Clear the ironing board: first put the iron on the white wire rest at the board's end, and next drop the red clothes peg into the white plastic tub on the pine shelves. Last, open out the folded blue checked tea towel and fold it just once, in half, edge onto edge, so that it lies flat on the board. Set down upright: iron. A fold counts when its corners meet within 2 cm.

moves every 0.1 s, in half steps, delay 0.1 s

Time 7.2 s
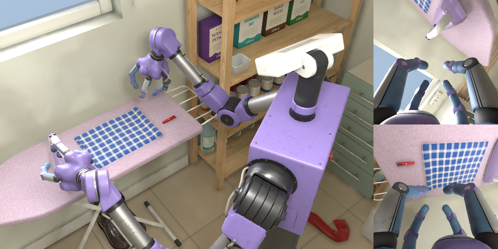C544 R451766578466594504408466520060t500460679i539500679m500540679r460500679 L386749464435536567520593470060t500540679i540500679m500460679r460500679

L445502540508492466500
L450504543508492466500
L453506542508492466500
L458506545508492466500
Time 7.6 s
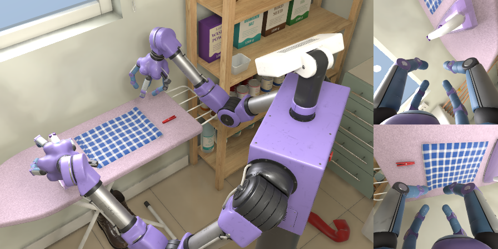C544 R451766578466594504408466520060t500460679i539500679m500540679r460500679 L375750473442547566546586478060t500540679i540500679m500460679r460500679

L461508547508492466500
L466510550507492465500
L471512550507492465500
L476514549504492465500
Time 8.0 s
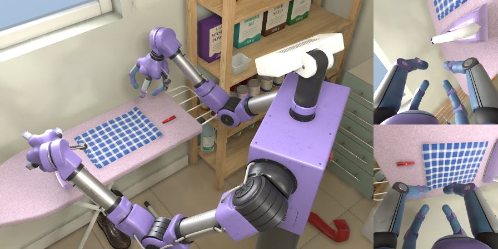C544 R451766578466594504408466520060t500460679i539500679m500540679r460500679 L367752484453558567568572486060t500540679i540500679m500460679r460500679

L482514547504492465500
L488516549504490465500
L493518549501490466500
L496518546499490465500
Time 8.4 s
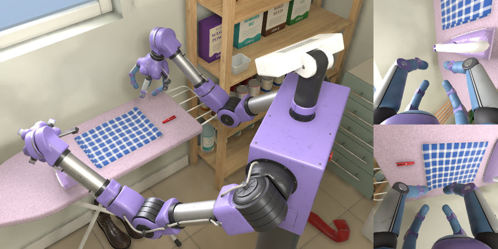C544 R451766578466594504408466520060t500460679i539500679m500540679r460500679 L364756495466567566586551493060t500540679i540500679m500460679r460500679

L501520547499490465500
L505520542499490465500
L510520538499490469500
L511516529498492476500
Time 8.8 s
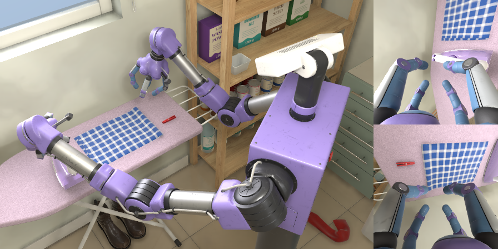C544 R451766578466594504408466520060t500460679i539500679m500540679r460500679 L365761505480574564596526500060t500540679i540500679m500460679r460500679

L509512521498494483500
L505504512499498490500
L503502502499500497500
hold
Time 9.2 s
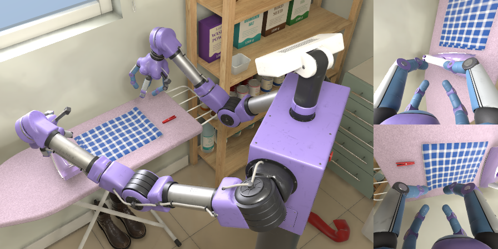C544 R451766578466594504408466520060t500460679i539500679m500540679r460500679 L367763509486577563599515503060t500540679i540500679m500460679r460500679

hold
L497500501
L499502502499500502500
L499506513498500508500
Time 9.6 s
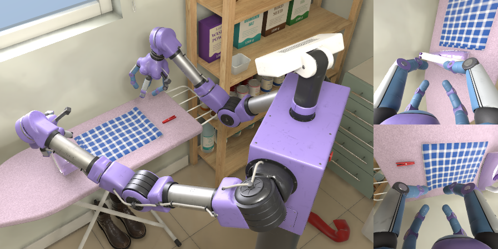C544 R451766578466594504408466520060t500460679i539500679m500540679r460500679 L367763508486577563599516503060t500540679i540500679m500460679r460500679

L498514527495500513500
L499520541492500521500
L499526553491498527500
L496534558491498527500
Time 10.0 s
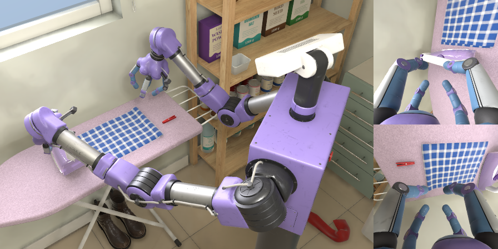C544 R451766578466594504408466520060t500460679i539500679m500540679r460500679 L366767515477577559596528502060t500540679i540500679m500460679r460500679

L492538558492500526500
L489540547494500518500
L488540532
L486534520500498504500
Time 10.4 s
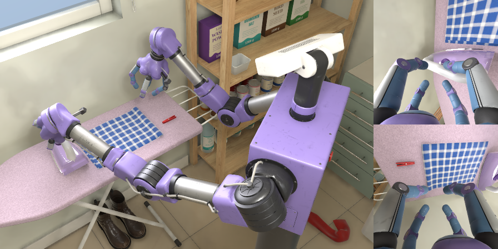C544 R451766578466594504408466520060t500460679i539500679m500540679r460500679 L364775526466576555591541500060t500540679i540500679m500460679r460500679

L489528515
L492522514
L491520511
L494512506
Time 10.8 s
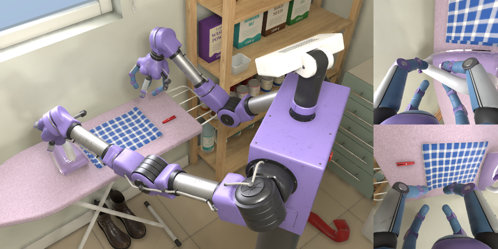C544 R451766578466594504408466520060t500460679i539500679m500540679r460500679 L362781529465576555591542500060t500540679i540500679m500460679r460500679

hold
hold
hold
Lt500495500i495500500m500505500r505500500
hold
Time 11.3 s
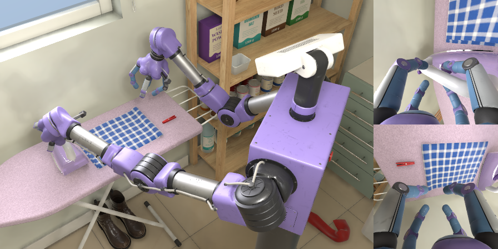C544 R451766578466594504408466520060t500460679i539500679m500540679r460500679 L361782530464575555591543500060t500540679i540500679m500460679r460500679

Lt500495500i495500500m500505500r505500500
Lt500495500i495500500m500505500r505500500
Lt500495500i495500500m500505500r505500500
Lt500495500i495500500m500505500r505500500
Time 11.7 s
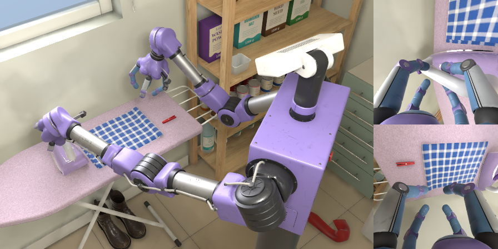C544 R451766578466594504408466520060t500460679i539500679m500540679r460500679 L361782530464575555591543500049t500534679i534500679m500465679r466500679

Lt500494500i494500500m500506500r506500500
Lt500500499i498500500m500506500r506500500
Li500500499m500506500r506500500
Lt500501499m500506500r506500500
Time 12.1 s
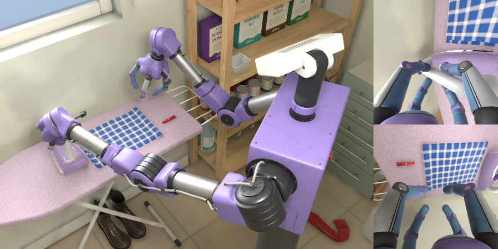C544 R451766578466594504408466520060t500460679i539500679m500540679r460500679 L361782530464575555591542500039t500530680i530500680m500472679r472500679

Lm500506500r506500500
Lm500506500r506500500
Lm500501499r506500499
Lt500494497i492500497m500510495r509500495
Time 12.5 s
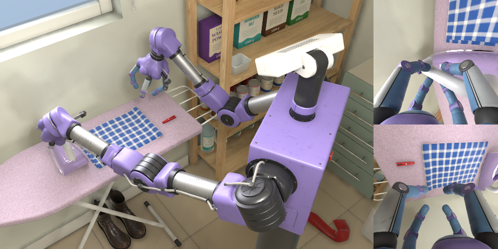C544 R451766578466594504408466520060t500460679i539500679m500540679r460500679 L361782530464575555590543501036t500532679i531500679m500477680r478500680

Lt500482492i476500488m500525485r524500485
Lt500473485i463500477m500538474r536500473
Lt500471483i459500473m501540470r539501470
Lt500474485i462500476m505535475r536501474
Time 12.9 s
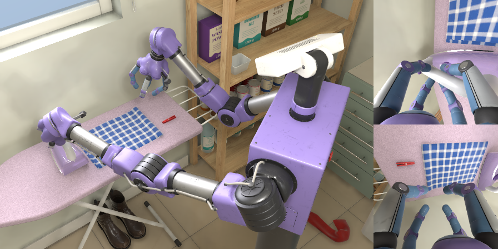C544 R451766578466594504408466520060t500460679i539500679m500540679r460500679 L361782530464575556590543501028t500529678i530500678m495482677r480499678

Lt500479489i468500482m510525484r530502480
Lt500477487i464500478m511528481r533502477
Li465500479m512527482r532503478
Lt500481490i470501483m513522486r528503482
Li469501483m514522486
Li469501482r527504482
L503498499t500477487i465501479m514526483r531504479
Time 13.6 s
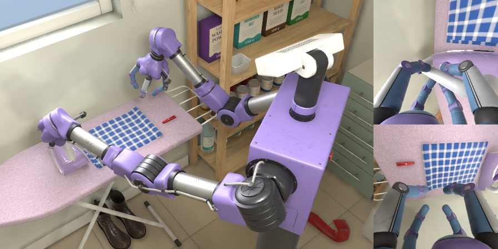C544 R451766578466594504408466520060t500460679i539500679m500540679r460500679 L361782530464575556590543501027t500529678i530500678m494483677r481499678

Lt500475485i461500475m515529480r534504475
Lt500472483i458500471m515533476r538504472
Lr537504472
Li457500471m516532477
L503486499i458500472m517532477
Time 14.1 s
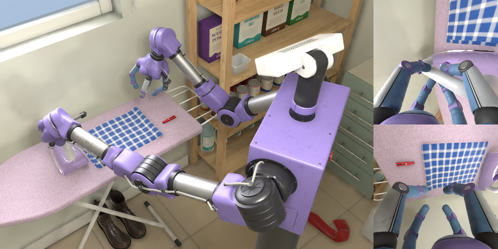C544 R451766578466594504408466520060t500460679i539500679m500540679r460500679 L361782530464574556590543501027t500529678i530500678m494483677r481499678

L503468499
L511444504497502498500t499472483i457500470m518531477r536505473
L528424512498506499500
L551430523498512499500t499472483i459493471m517532477r534507475
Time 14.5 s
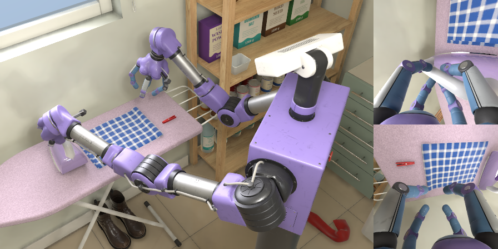C544 R451766578466594504408466520060t500460679i539500679m500540679r460500679 L362778530465575556591542500027t500529678i528505677m496483677r482498677

L575450530498516499500
L591470534500520500500t499473483i459489470r532510476
L595478536500520500500t499473483i460488472r532511476
L592488537498520499500t499473483i459487471m515532476
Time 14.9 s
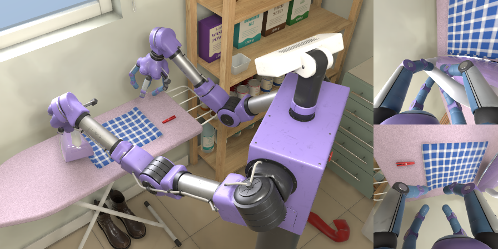C544 R451766578466594504408466520060t500460679i539500679m500540679r460500679 L377768536471575559590543490026t500528677i528507677m499483677r484497677

L590498536498520499500t499473483i460487471r532512476
L572514528500516500500
L539530516500510500500t499473483i460485471m516532476r531513476
L515536506
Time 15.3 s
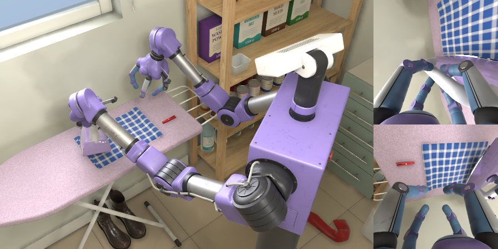C544 R451766578466594504408466520060t500460679i539500679m500540679r460500679 L395769543479575562588543478026t500528677i528506677m498483677r483498677

L504528500t499473484i461485473m518532476r532514476
L503520499t499473484i460485471
L503522499t499473484i461484473r532515476
L501520498t499472483m519532476
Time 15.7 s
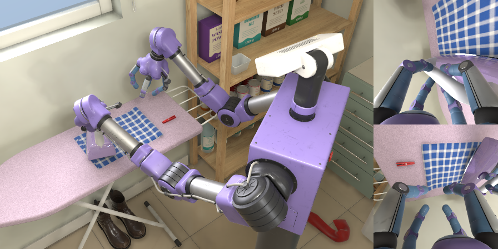C544 R451766578466594504408466520060t500460679i539500679m500540679r460500679 L397777544480575563587543477026t500529678i528506677m497483677r483499677

L501512498
hold
Lt499471482i462484473m522531476r533515474
hold
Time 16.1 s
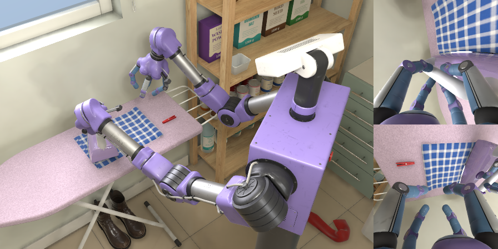C544 R451766578466594504408465520060t500460679i539500679m500540679r460500679 L397779544479573565587544478027t500530678i527505677m496483677r481500678

L502508501t499485492i478493488m507519489r519506488
L501504503t500499500i500500501m501500500r501500500
L501500503t500502500i502500501m501498500r499500500
L499492502t500503499i505501501m502495500r498499499
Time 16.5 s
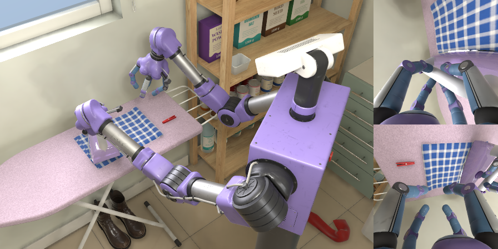C544 R451766578466594504408466520060t500460679i539500679m500540679r460500679 L397780544479574564587544478028t500531679i526504676m493483677r479500679

L500488500t500509499i513499501m503481501r485500499
L500490500t500513498i516497501m504475501r477500497
L501492498t500513499i511496502m504480502r475500498
L501496498t500506500r488500500
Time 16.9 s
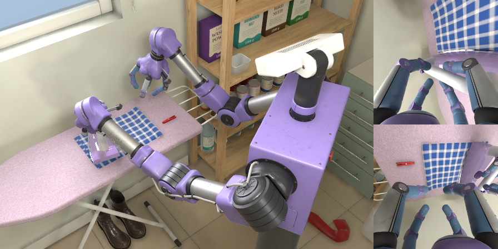C544 R451766578466594504408466520060t500460679i539500679m500540679r460500679 L397778544480575563587543477052t500541679i537504677m497469678r468500678

L500496500t500497501i501498501r498500501
L500496500
L500496500t500495500r503500501
hold
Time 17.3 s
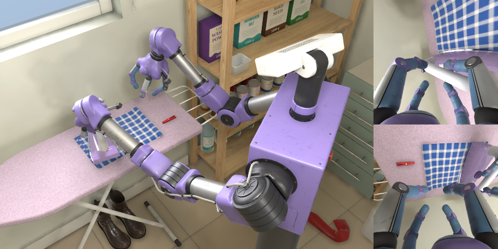C544 R451766578466594504408466520060t500460679i539500679m500540679r460500679 L398777544480575563587543477066t500544679i542500679m499458679r456500678

hold
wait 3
L500502500
hold
hold
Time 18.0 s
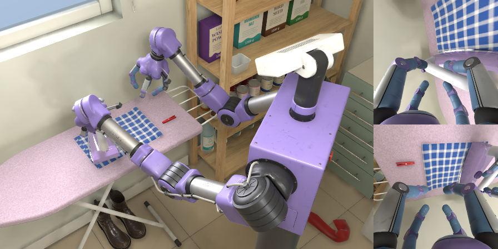C544 R451766578466594504408466520060t500460679i539500679m500540679r460500679 L398777544480575563587543477064t500542679i542500679m499458679r457500679

hold
L501478491
L503452483
L508426474499504502500
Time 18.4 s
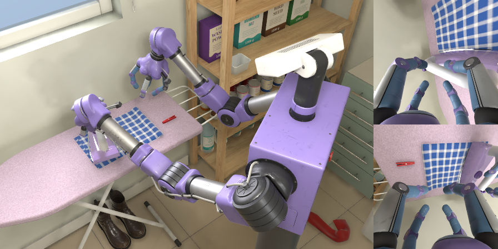C544 R451766578466594504408466520060t500460679i539500679m500540679r460500679 L398774543480575563587543477064t500542679i542500679m499458679r457500679

L510416467495508504500
L508432463489514507500
L505456464483522513500
L501470466479528516500
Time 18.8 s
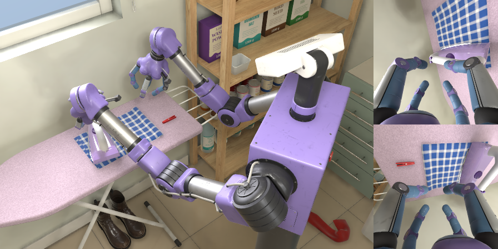C544 R451766578466594504408465520060t500460679i539500679m500540679r460500679 L400759536481578560583546468064t500542679i542500679m500458679r457500679

R497500498 L502474464479528516500
R481500489500498500500 L499478462481528517500
R465498477502496501500 L498480460481528517500
R443494462503496499500 L497482454480526514500
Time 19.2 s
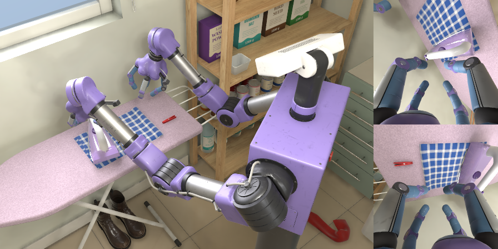C544 R449766576466594504408465519060t500460679i539500679m500540679r460500679 L400754527482583552567549445064t500542679i542500679m500458679r457500679

R428490453504496500500 L496484451480526514500
R422482448507498500500 L492490449479528516500
R423478446508502498500 L493496445481528517500
R422474443509508496500 L491504439482528515500
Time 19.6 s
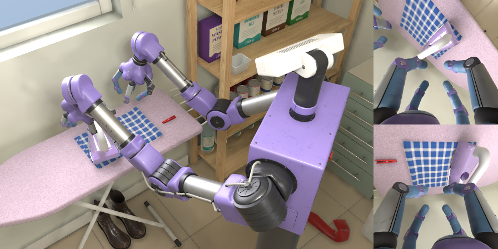C544 R433763566467594506407466516060t500460679i539500679m500540679r460500679 L399751516481588544548547426064t500542679i542500679m500458679r457500679

R420474442507516495500 L490514434480528514500
R421478441504522498500 L490530429482528515500
R420488442502526501500 L492544426482528515500
R423500446498526503500 L494556427482528515500
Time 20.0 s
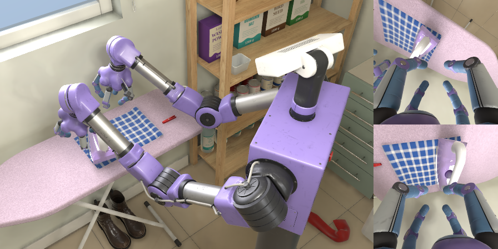C544 R416759554471595513409469527060t500460679i539500679m500540679r460500679 L397756501479591536525541412064t500542679i542500679m500458679r457500679

R429510452496524507500 L492562433484528516500
R443512462498518508500 L494560443484528516500
R460512472498512508500 L492552449484528516500
R480508486 L493540461484528516500
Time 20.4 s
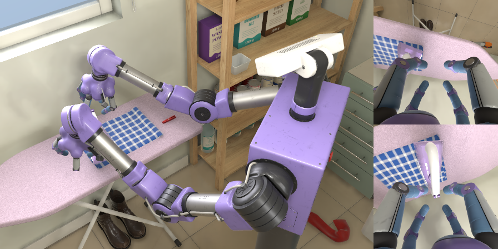C544 R402760545471594516415467541060t500460679i539500679m500540679r460500679 L395768487474592530500531405064t500542679i542500679m500458679r457500679

L491530467481526517500
L489522471481526517500
R499500502 L489516475481526517500
L488510477480526514500
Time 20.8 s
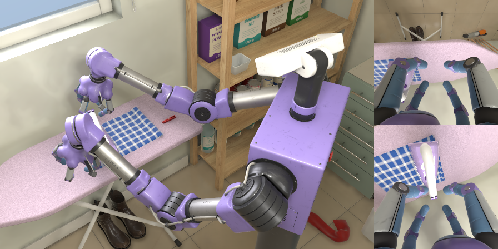C544 R401761544470594516416466543060t500460679i539500679m500540679r460500679 L393774479468592524477517404064t500542679i542500679m500458679r457500679

L488506481481524512500
L490502485484518512500
L494500490489512507500
L498498496495506504500
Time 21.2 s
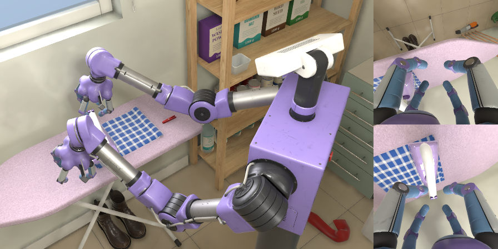C544 R401761544470594516416466543060t500460679i539500679m500540679r460500679 L390775475464592517461502408064t500542679i542500679m500458679r457500679

hold
L500500500
hold
R500504500
R499522506501498498500
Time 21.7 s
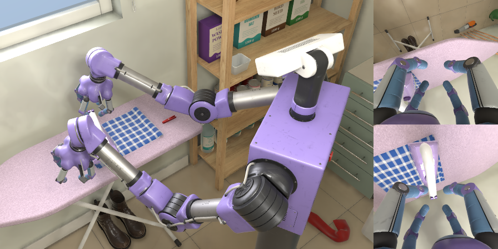C544 R401761544470594516416466543060t500460679i539500679m500540679r460500679 L390775475463591517459500409064t500542679i542500679m500458679r457500679

R496542514503494499500
R494558518503494499500
R493564517502496501500
R494552510500496500500
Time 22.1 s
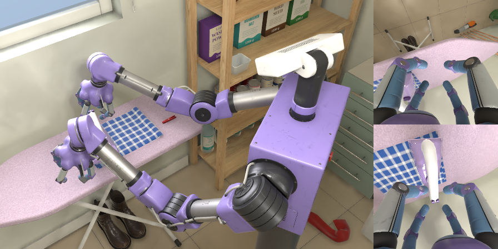C544 R400769546470594516415466540060t500460679i539500679m500540679r460500679 L390775475463591517459500409064t500542679i542500679m500458679r457500679

R495540504500498500500
R496530502
R496526502
R496514502
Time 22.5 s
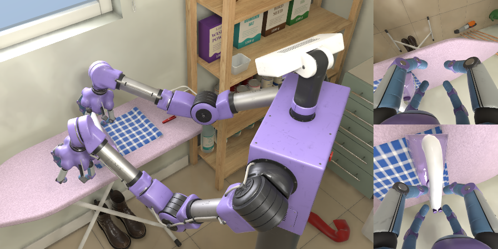C544 R399779548470594516414466538060t500460679i539500679m500540679r460500679 L390775475463591517459500409064t500542679i542500679m500458679r457500679

R500504500
hold
hold
Rt500505500i496500500m500496500r504500500
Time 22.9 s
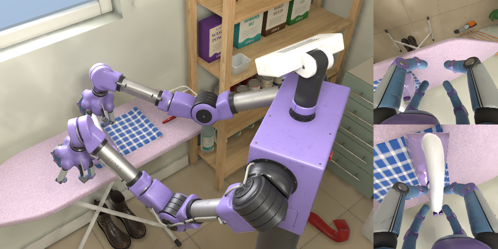C544 R398781548470594516414466538060t500460679i539500679m500540679r460500679 L390775475463591517459500409064t500542679i542500679m500458679r457500679

hold
Ri496500500m500496500r504500500
Rt500505500i496500500m500496500r504500500
Ri496500500m500495500r504500500
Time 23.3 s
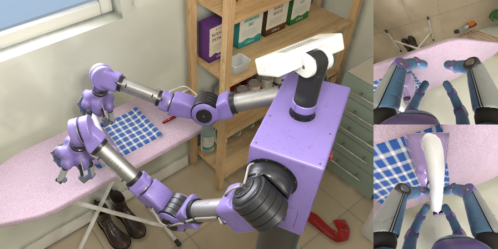C544 R398781548470594516414466538052t500465679i536500679m500537679r464500679 L390775475463591517459500409064t500542679i542500679m500458679r457500679

Rt500504500i496500500m500501500r504500500
Rt500505500i495500500m500501500r504500500
Ri499500500r504500500
Rt500505500i501500500r504500500
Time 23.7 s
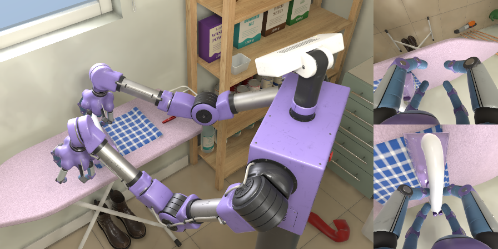C544 R398781548470594516414466538047t500470679i533500679m500536679r468500679 L390775475463591517459500409064t500542679i542500679m500458679r457500679

Rt500499500r505500500
Rr505500500
Rr502500500
Rt500513495i483499493m499484494r515500493
Rt500524488i468499483m499469484r529500482
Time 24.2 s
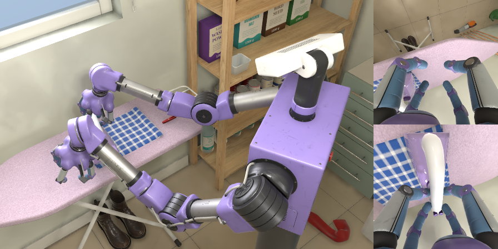C544 R398781548470594516414466538046t500470679i534501679m501536679r472500679 L390775475463591517459500409064t500542679i542500679m500458679r457500679

Rt500530482i458499473m499459474r540501472
Ri460498474m497462476r535503475
Ri461496475m493466480r530507480
Rt500525484i462493475m491468481r528509481
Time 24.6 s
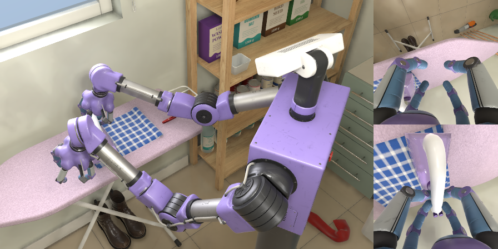C544 R398781548470594516414466538032t500477677i529504677m506528675r481494674 L390775475463591517459500409064t500542679i542500679m500458679r457500679

hold
Ri462492475m490468481r528510481
hold
Ri462491474r528511481
hold
R500494500i462489474m489468481r528513481
R500492500
Rt501526484i462488474m488468481r527514482
L501500498
Rt501526483i462487473m487468481r527515481
hold
Rt501526483i461486473m486468481r527516482
R500484500t501526483r527517482
R500466500t501526483i461485473m485468481
